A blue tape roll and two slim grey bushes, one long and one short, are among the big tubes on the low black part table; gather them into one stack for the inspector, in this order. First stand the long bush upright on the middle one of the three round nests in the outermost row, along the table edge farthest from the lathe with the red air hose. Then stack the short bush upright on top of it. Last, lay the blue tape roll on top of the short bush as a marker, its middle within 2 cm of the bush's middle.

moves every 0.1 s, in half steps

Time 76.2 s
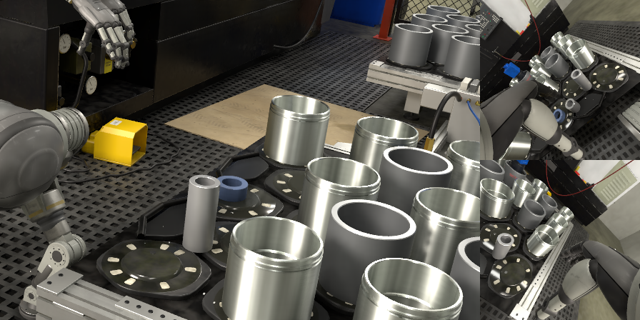C523 R446601598501600499590499457081t513490603i518589604m503589605r489590602l476588586e352576583 L437610671500600499410501543081t513510603i518411604m503411605r489410602l476412586e367514710

hold
Lt500501500i500498500
Lt500507497i500492496m500495498r500498499
Lt500514493i500488493m500490494r500492496l499496497
Lt499517489i500483489m500483488r500486492l499491493
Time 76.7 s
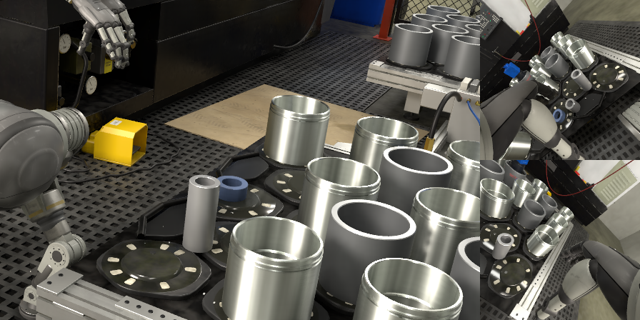C523 R446601598501600499590499457081t513490603i518589604m503589605r489590602l476588586e352576583 L437610671500600499410501543081t513520599i518404601m503403601r489405600l476411585e367514710

Lt500514489i500485489r500485490l498485486
Li500489491m500491493l499487488
Lm500494496r500494495
Lt500501498i500497496r500495496
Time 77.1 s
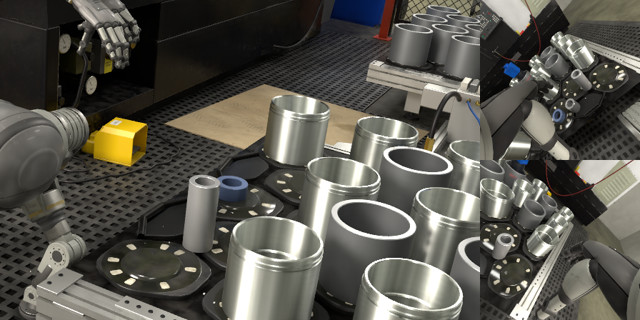C523 R446601598501600499590499457081t513490603i518589604m503589605r489590602l476588586e352576583 L437610671500600499410501543081t513531590i518391591m503390592r489392590l475398574e367514710

Lr500497497l499497496
R500502500 Ll499497496
R500504500 L500504500
R500508500e500506500 L500508500e503502497
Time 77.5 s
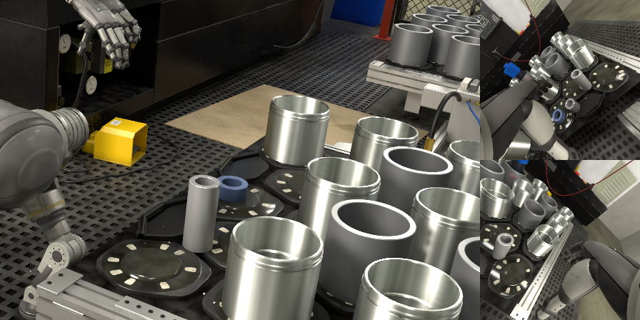C523 R446602598501600499590499456081t513490603i518589604m503589605r489590602l476588586e352576582 L437611671500600499410501543081t513531589i518390590m503389591r489389588l475396572e367514710

R500510500e500508500 L498510499e506502496
R500512500e500508500 L500510500e506502494
R500508500e500508500 L500508500500500500500e504502495
R497508501e500506500 L500508500e504504495
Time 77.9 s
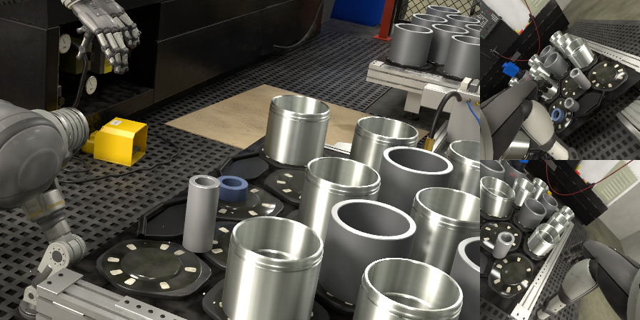C523 R446604598501600499590499456081t513490603i518589604m503589605r489590602l476588586e352578582 L437613671500600500410500543081t513531589i518390590m503389591r489389588l475396572e368514709

R500506500e500504500 L503506499e503504497
R500502500
hold
hold
hold
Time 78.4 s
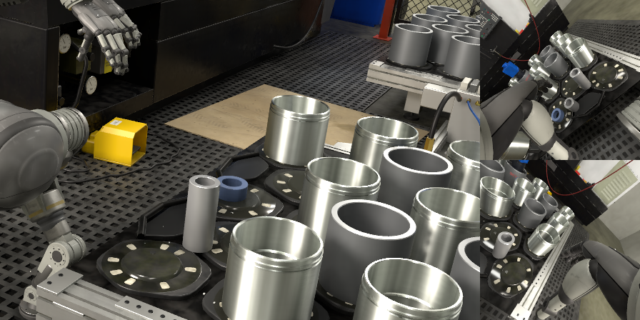C523 R446604598501600499590499457081t513490603i518589604m503589605r489590602l476588586e352578582 L437613671500600500410500543081t513531589i518390590m503389591r489389588l475396572e368515709

L518510504t500500501i500501501m500501501r500501501l500499499
L540520507500498500500
R502500501 L564530511500496500500
L578536514500494500500
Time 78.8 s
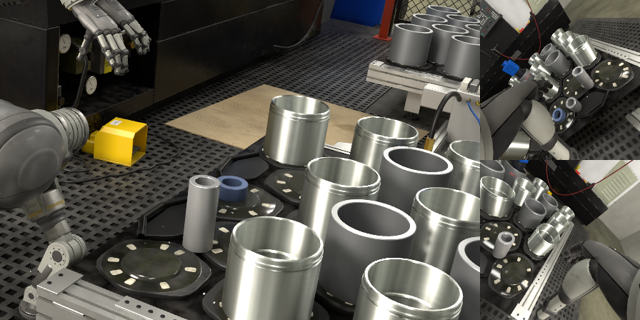C523 R446604598501600499590499457081t513490603i518589604m503589605r489590602l476588586e352578582 L443616672500600499409500542081t513531590i518391590m503390592r489390589l474396571e374521711

L589542518500494500500
L593546519500494500500
L595546518
L595544518500494500500
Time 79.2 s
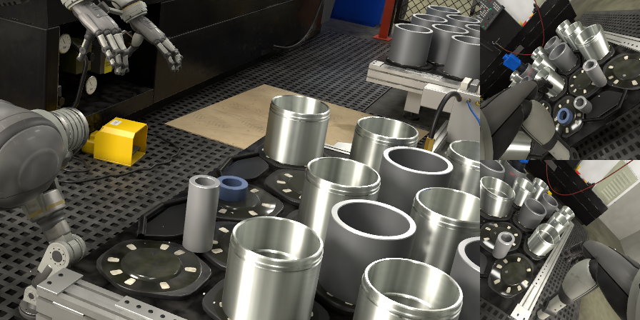C523 R446604598501600499590499457081t513490603i518589604m503589605r489590602l476588586e352578582 L464627676500600499407500538081t513531590i518391591m503390592r489390589l474395571e389535716

L595544520501494498500
L593546519501494498500
L593546519500494500500
L593546519500494500500
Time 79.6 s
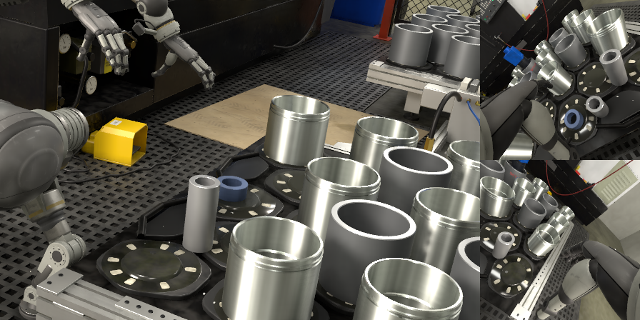C523 R446604598501600499590499456081t513490603i518589604m503589605r489590602l476588586e352578582 L485636680500600499406501533081t513531590i518391591m503390592r489390589l474395571e407545717

L592546516500494500500
L590546514500494500500
L590544516
L587542517501496498500
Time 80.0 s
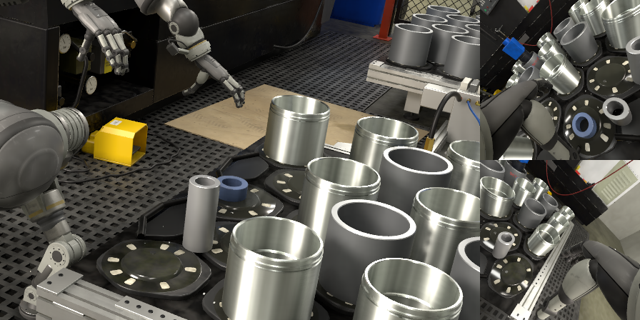C523 R446604598501600499590499457081t513490603i518589604m503589605r489590602l476588586e352578582 L504646683500600499405501530081t513531590i518391591m503390592r489390589l474395571e427552714

L577536516501494498500
L562528510
L547520510500498500500
L533514507502498501500
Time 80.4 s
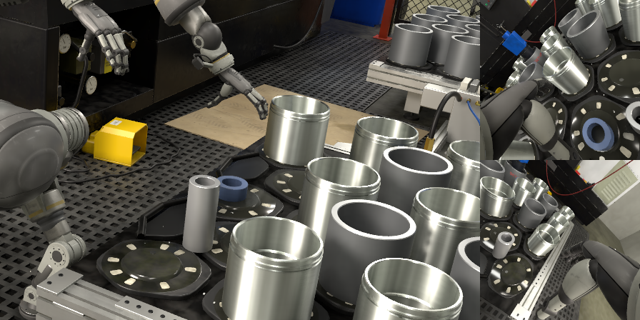C523 R446604598501600499590499457081t513490603i518589604m503589605r489590602l476588586e352578582 L518653686501600499404501527081t513531590i518391591m503390592r489390589l474395571e443554709

L516508503
hold
L500500500
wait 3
R500502500
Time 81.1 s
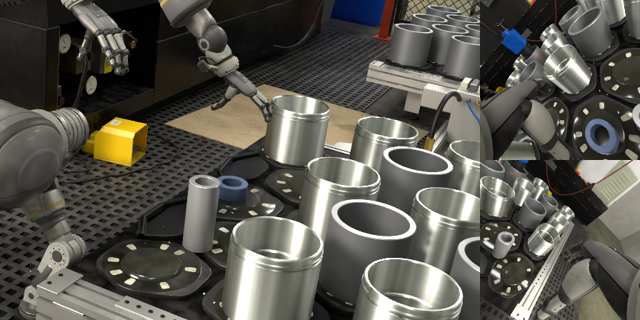C523 R446604598501600499590499456081t513490603i518589604m503589605r489590602l476588586e352578582 L520654687501600500404501527081t513531590i518391591m503390592r489390589l474395571e445555708

L500502500
R498502499
R500502500 L500502500
R500502500 L500502500
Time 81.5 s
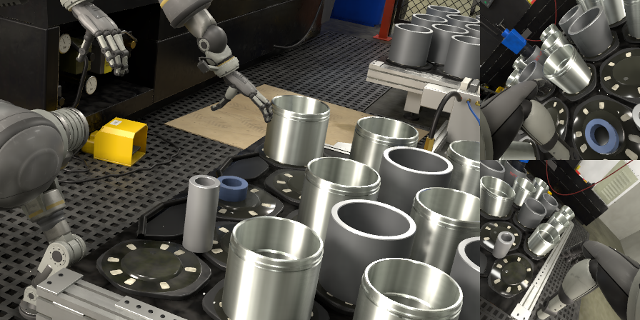C523 R446605598501600499590499457081t513490603i518589604m503589605r489590602l476588586e352578582 L520654687501600500404501527081t513531590i518391591m503390592r489390589l474395571e445555708

R500502500e502504501 L500502500e497504501
R500502500
hold
hold
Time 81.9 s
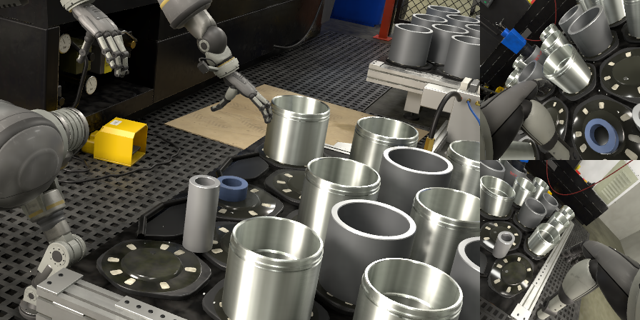C523 R446605598501600499590499456081t513490603i518589604m503589605r489590602l476588586e352579582 L520654687501600500404501527081t513531590i518391591m503390592r489390589l474395571e445555708

hold
hold
R503504478
R508506452e510518453
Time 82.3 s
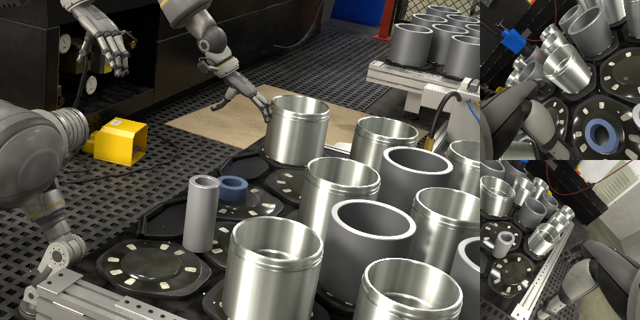C523 R446605596501600499590499456081t513490603i518589604m503589605r489590602l476588586e352579581 L520654687501600500404501527081t513531590i518391591m503390592r489390589l474395571e445555708

R511508424e524530405
R513510405e530530373
R517512394e523518383
R520514391e513506407
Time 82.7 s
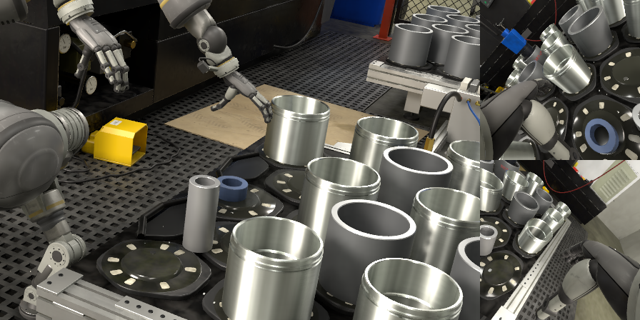C523 R449607580501600499590499457081t513490603i518589604m503589605r489590602l476588586e357584559 L520654687501600500404501527081t513531590i518391591m503390592r489390589l474395571e445555708

R520516391e506498422
R518516392e502492427
R517516394e501488429
R519516394e501484429
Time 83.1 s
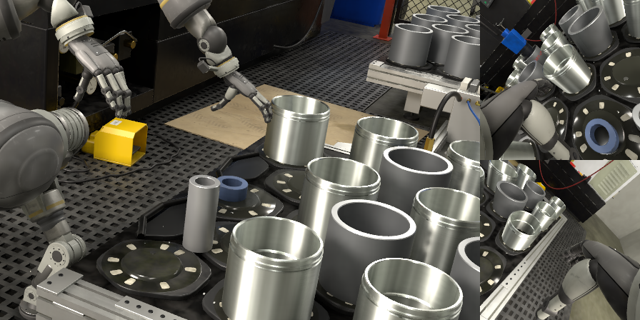C523 R453610557501600499590499457081t513490603i518589604m503589605r489590602l476588586e358583543 L520654687501600500404501527081t513531590i518391591m503390592r489390589l474395571e445555708

R519518394e502482431
R517516400e504482438
R512514420
R511508443
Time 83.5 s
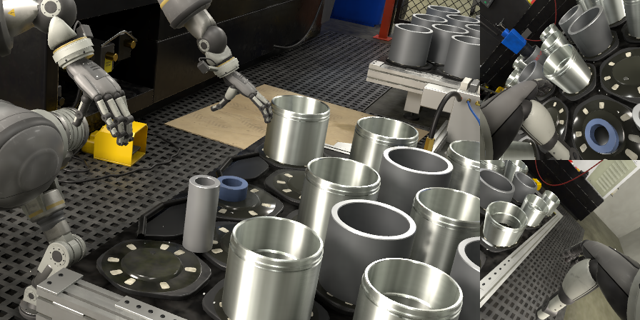C523 R457614534501600499590499457081t513490603i518589604m503589605r489590602l476588586e358579530 L520654687501600500404501527081t513531590i518391591m503390592r489390589l474395571e445555708

R506504470
hold
hold
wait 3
R498500499 L500502500
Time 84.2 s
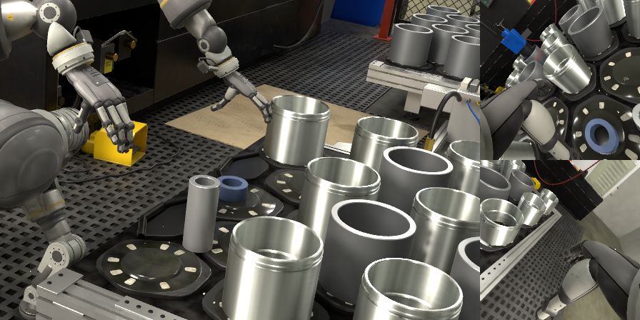C523 R458615530501600499590499457081t513490603i518589604m503589605r489590602l476588586e359579528 L520654687501600500404501527081t513531590i518391591m503390592r489390589l474395571e445555708

R498502499
hold
hold
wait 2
L500502500
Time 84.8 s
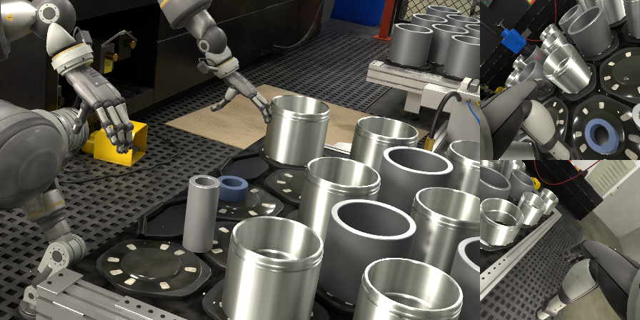C523 R458615530501600499590499457081t513490603i518589604m503589605r489590602l476588586e359579528 L520655687501600500404501527081t513531590i518391591m503390592r489390589l474395571e445555708

hold
L500502500
hold
hold
L491510484498494499500m500502501r500501501l500501501
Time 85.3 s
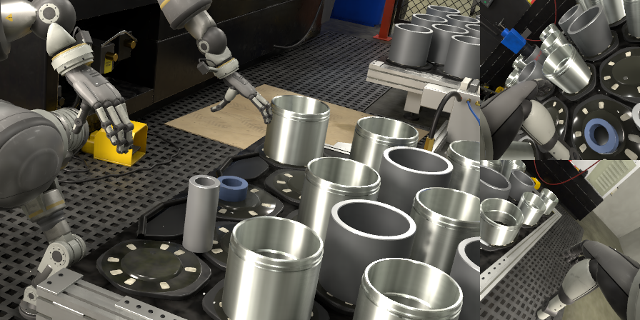C523 R458615530501600499590499457081t513490603i518589604m503589605r489590602l476588586e359579528 L520655687501600500404501526081t513531590i518391591m503390592r489390589l474395571e445556708

L479524468498488499500t500496503i500504503m500505504r500505504l501504504
L466540450500480500500t500496504i500505504m500506504r500505504l501504504
L460548438500474500500t500496503m500505504r500506504
L450556428500470500500t500497502i500504503m500505503r500505503l501501502
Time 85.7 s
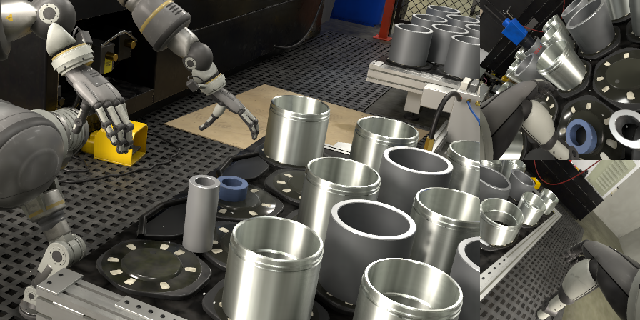C523 R458615530501600499590499457081t513490603i518589604m503589605r489590602l476588586e359579528 L513664675501600499401501511081t513527594i518396594m503397597r489396594l476399575e431570696

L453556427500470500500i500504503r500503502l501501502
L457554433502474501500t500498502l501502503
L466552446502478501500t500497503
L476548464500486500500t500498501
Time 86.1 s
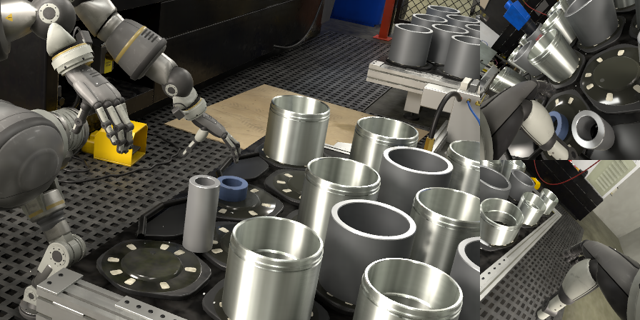C523 R458615530501600499590499457081t513490603i518589604m503589605r489590602l476588586e359579528 L504675662500600499400500492081t513523596i518399597m503399598r489398595l476402577e419583672

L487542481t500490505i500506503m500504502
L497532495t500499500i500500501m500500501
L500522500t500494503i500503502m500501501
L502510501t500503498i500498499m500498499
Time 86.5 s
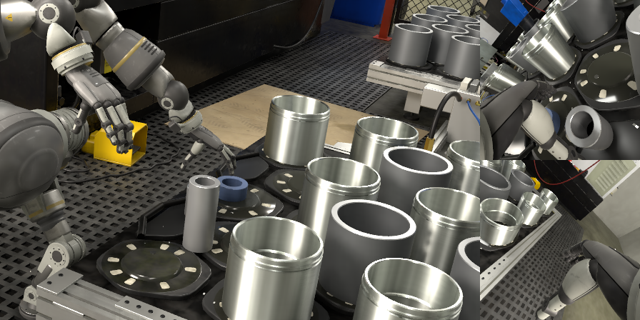C523 R458615530501600499590499456081t513490603i518589604m503589605r489590602l476588586e359579528 L503681661501600499400501492081t513518599i517402599m503400599r489398595l476402577e422585665

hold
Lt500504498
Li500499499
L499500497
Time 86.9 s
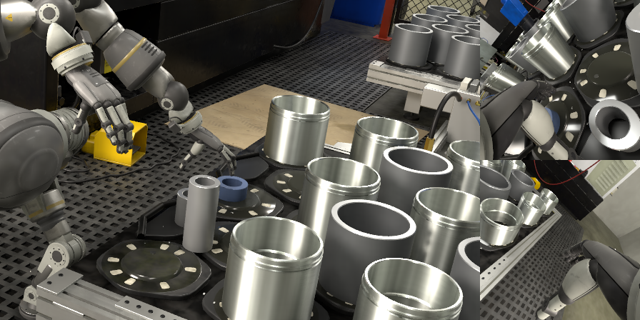C523 R458615530501600499590499457081t513490603i518589604m503589605r489590602l476588586e359579528 L503681661501600499400501492081t513522597i518400598m503399598r489398595l476402577e422585665

L492498485500502500500
L482498471500506500500
L476498460500508500500
L474500453500508500500
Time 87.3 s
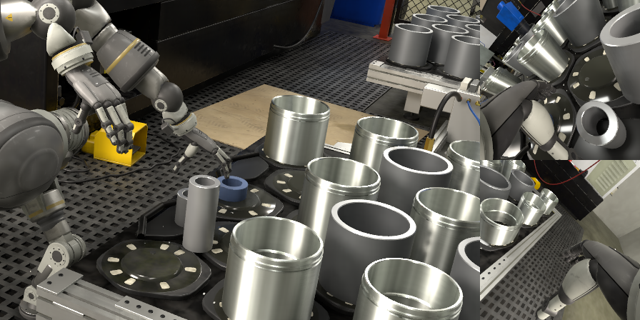C523 R458615530501600499590499457081t513490603i518589604m503589605r489590602l476588586e359579528 L500681654501600499400501496081t513522597i518400597m503399598r489398595l476402577e419586663

L479500457500508500500
L484500467500506500500
L488500479500504500500
L491500484
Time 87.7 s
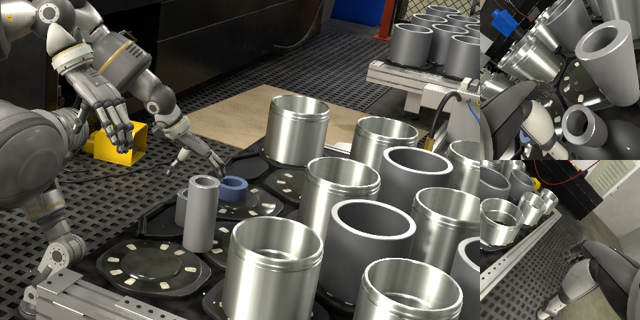C523 R458615530501600499590499457081t513490603i518589604m503589605r489590602l476588586e359579528 L497681648501600499400501500081t513522597i518400597m503399598r489398595l476402577e415586660

L496500492500502500500
hold
hold
hold
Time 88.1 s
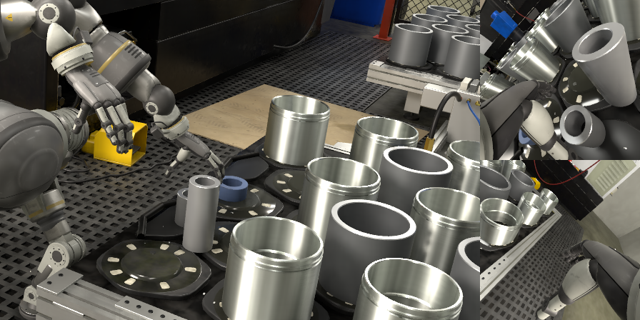C523 R458615530501600499590499456081t513490603i518589604m503589605r489590602l476588586e359579528 L496681647501600499400501500081t513522597i518400597m503399598r489398595l476402577e415586659

Le501502515
Le505500529
Le511496535
Le517492537
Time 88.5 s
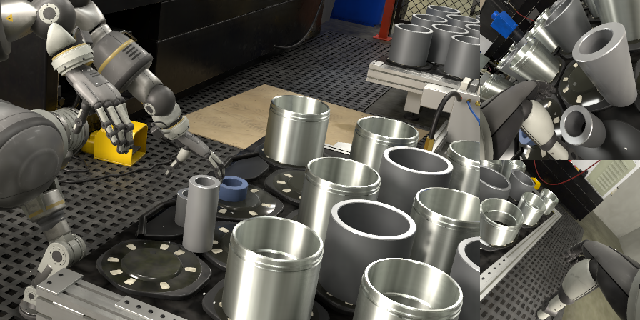C523 R458615530501600499590499457081t513490603i518589604m503589605r489590602l476588586e359579527 L496681647501600499400501500081t513522597i518400597m503399598r489398595l476402577e416586664

Le521492539
Le523490539
Le525490538
L500500500e530488537
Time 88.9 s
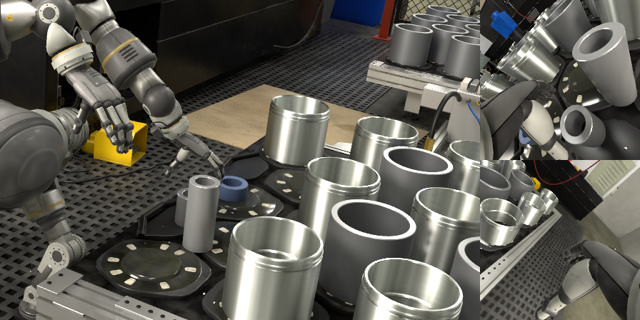C523 R458615530501600499590499457081t513490603i518589604m503589605r489590602l476588586e359579527 L496681647501600499400501500081t513522597i518400597m503399598r489398595l476402577e420584672

Le534486537
Le538486536
L500508500t500497502i500501502m500502502r500502502l500502502e535490522
L500528500t500495503i500504503m500505503r500504503l500504504e523504489
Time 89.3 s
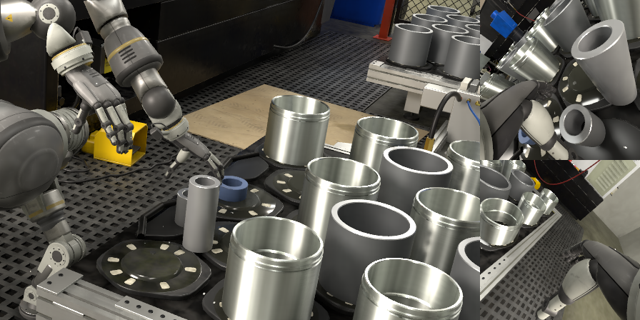C523 R458615530501600499590499457081t513490603i518589604m503589605r489590602l476588586e359579527 L496682647501600499400501500081t512521597i518400598m503400599r489399595l476402578e427581679

L500542500i500506503m500505503r500505503l500504504
L498546499i500508504m500505503r500506503l500505504
L501540498m500505503r500505503
L499530497t500499501m500505503r500504503l500506504
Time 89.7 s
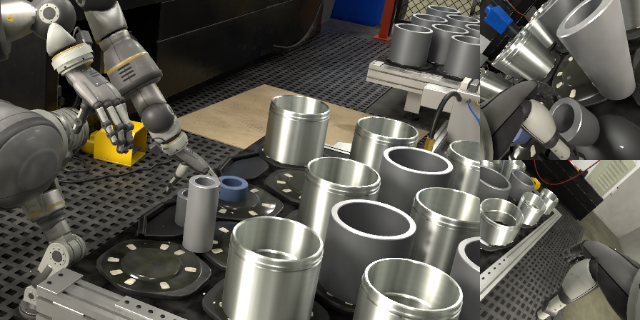C523 R458615530501600499590499457081t513490603i518589604m503589605r489590602l476588586e359579527 L496691647501600499400501501081t513517600i518408602m503406603r489405600l476408583e430585669

L496520499t500499501i500504502m500505502r500504503l500506504
L496510499t500497502m500505501r500506502
Lt500494503i500503502m500505501r500507501l500503502
Lt500493503i500503501m500505500l500502501
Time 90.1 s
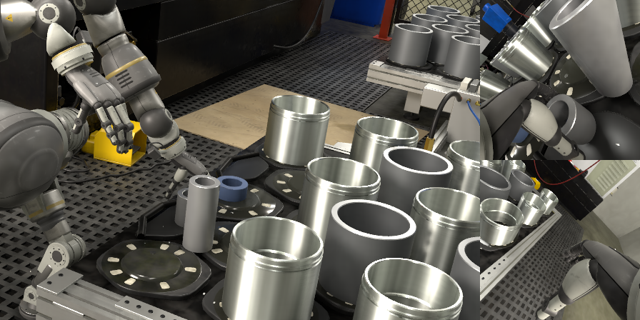C523 R458615530501600499590499456081t513490603i518589604m503589605r489590602l476588586e359579527 L496693647501600499400501501081t512514602i517411604m503412605r490412602l477414587e430586665

Lt500493502m500505500r500504500l500503502
Li500502501m500505500r500504500
Lt500495501i500505500m500506500r500504500l500499500
Li500507500m500505500r500504500l500501501
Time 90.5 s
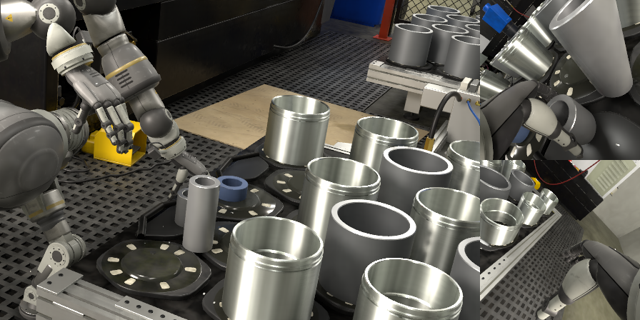C523 R458615530501600499590499456081t513490603i518589604m503589605r489590602l476588586e359579527 L496693647501600499400501500075t513506604i517417605m503420605r490418602l477416588e430586665

Li500505500m500505500r500504500l500504502
Lt500502500i500505500m500501500r500504500
Li500506500r500504500
L500500500t500504499r500504500l500504502
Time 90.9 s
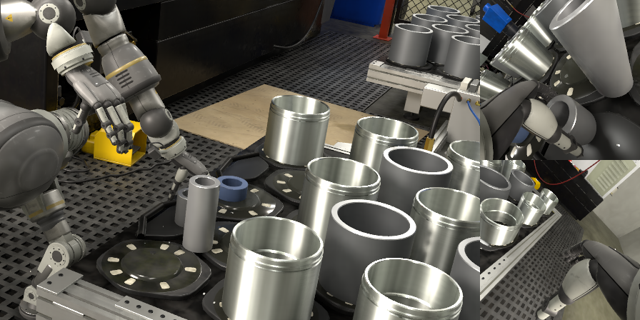C523 R458615530501600499590499457081t513490603i518589604m503589605r489590602l476588586e359579527 L496693647501600499400501500072t512507604i517423605m503421605r490423602l477420590e430586665

Lt500495501i500502500m500502500r500505500l500505502
Lt501474503i500511501m500507500l500505502
Lt502455498i500521499m500512499r500502500
Lt503452493i499526497m500514498
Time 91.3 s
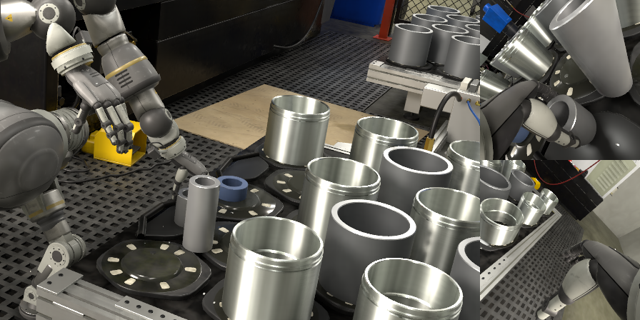C523 R458615530501600499590499457081t513490603i518589604m503589605r489590602l476588586e359579527 L495693647501600499400501500060t513496606i518424606m503423605r490427602l477425592e430586665

Lt502457493i499527496m501515498
Lt502458491i499529496m501517498r500502500l500502500
hold
hold
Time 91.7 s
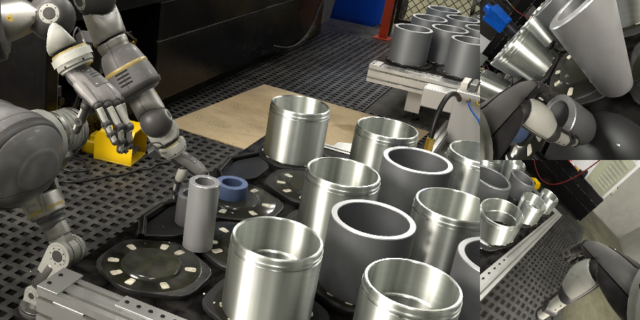C523 R458615530501600499590499457081t513490603i518589604m503589605r489590602l476588586e359579527 L496693647501600499400501500059t513495606i518425606m503423605r490428602l477427592e430586665

Lr500507499
Le513496511
Le520494517
Lr500503500e520494517
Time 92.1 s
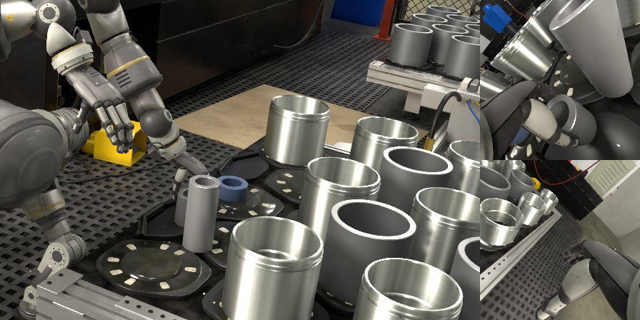C523 R458615530501600499590499457081t513490603i518589604m503589605r489590602l476588586e359579527 L496693647501600499400501500059t513496606i518425606m503423605r489429602l477427592e432585666

R500500500 Lt502457491r500501500e520494517
L502490501
L501470503r501504500
L497446503500502500500
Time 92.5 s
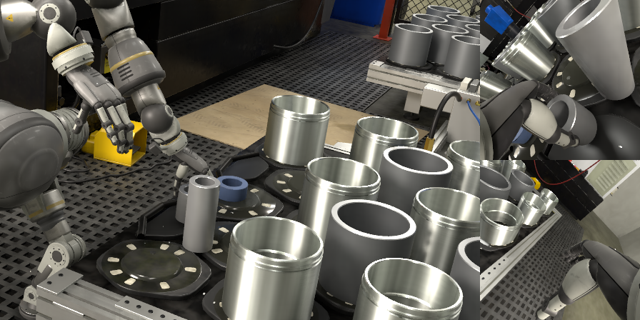C523 R458615530501600499590499457081t513490603i518589604m503589605r489590602l476588586e359579527 L496689647501600499400501500059t513496606i519425606m503423605r489429602l477427592e434583672

L489424502500506500500e493462590
L481412500500512500500e496452598
L473404499500518500500e499444597
L463406483499520502500e500448580
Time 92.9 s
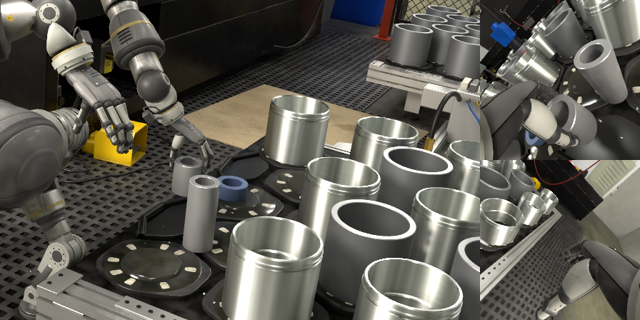C523 R458615530501600499590499457081t513490603i518589604m503589605r489590602l476588586e359579527 L491671647501600500401501510059t513496606i519425606m503423605r490429602l477427592e432574692

L459416454497522501500e502462551
L455440428498522499500e500486519
L454466412500522500500e496510488
L459490404500520500500e495528465
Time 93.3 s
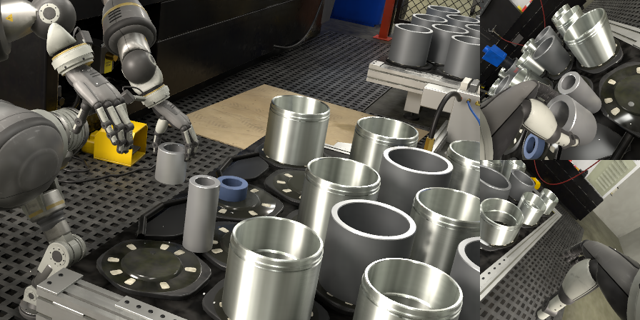C523 R458615530501600499590499457081t513490603i518589604m503589605r489590602l476588586e359579527 L482660631500600499403500526059t513496606i519425606m503423605r490429602l477427592e431570697

L467506398498518499500e498538449
L475524399498518499500e503542436
L485540400500520500500e509544423
L495554408500520500500e514542414
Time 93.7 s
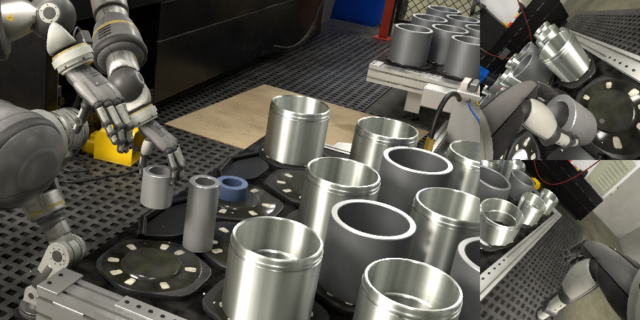C523 R458615530501600499590499457081t513490603i518589604m503589605r489590602l476588586e359579527 L477667610500600499408501539059t513496606i519425606m503423605r490429602l477427592e432579684

L507566416500520500500e521536408
L513566431498518499500e522528410
L511560449498514499500e516520421
L506552470500508500500e507516435
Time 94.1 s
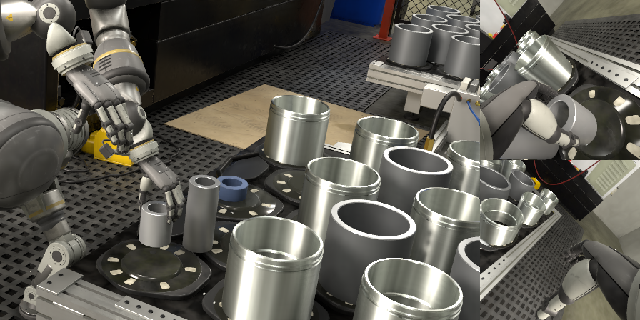C523 R458615530501600499590499456081t513490603i518589604m503589605r489590602l476588586e359579527 L479681596500600498413501550059t513496606i519425606m503423605r490429602l477427592e436585665

L501542484e500512449
L501532492
L501524498i497529495m502517497
L500514500
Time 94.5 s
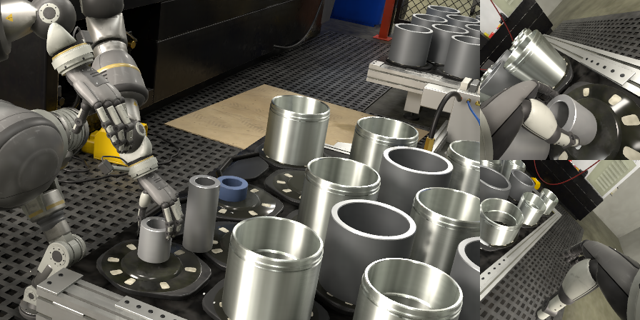C523 R458615530501600499590499456081t513490603i518589604m503589605r489590602l476588586e359579527 L480688595500600498414501550059t513496606i518425606m503423605r490429602l477427592e436587655

hold
hold
L500498500
hold
hold
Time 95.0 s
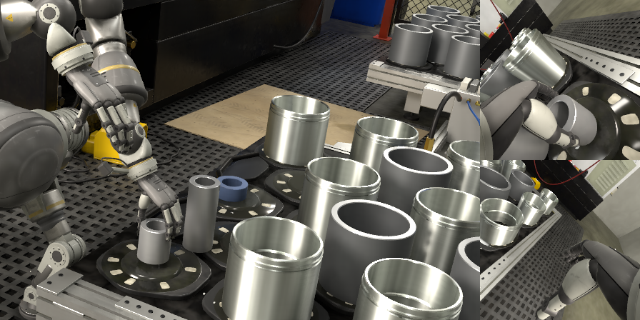C523 R458615530501600499590499457081t513490603i518589604m503589605r489590602l476588586e359579527 L479689595500600498413501550059t513496606i518425606m503423605r489429602l477427592e435587654

Le518498504
Le529496508
Lt501458492m502516498r501502500e531494508
Le528494505
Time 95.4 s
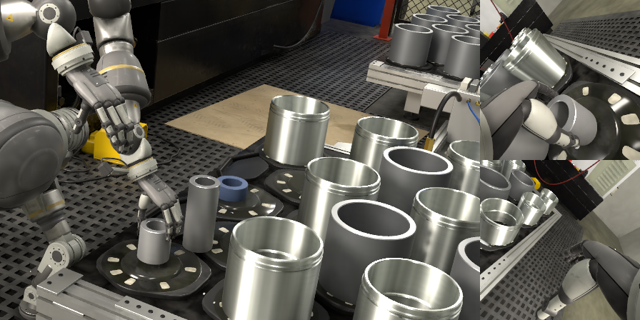C523 R458615530501600499590499457081t513490603i518589604m503589605r489590602l476588586e359579527 L480689595500600498413501550059t513496606i518425606m503423605r490429602l477427592e440586655

L500498500
L501502503501500498500r501504500
L499506502501500496500
L502506501501500496500
